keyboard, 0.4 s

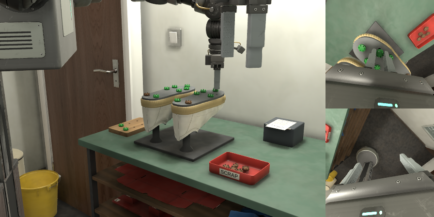R 118 68 561, 0 100 0, 13 0 -99, 110. L 199 276 1322, -1 100 0, -16 0 -99, 21. Camera 508, 0 26 96, 100 2 0

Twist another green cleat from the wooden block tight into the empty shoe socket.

L> f17 x21
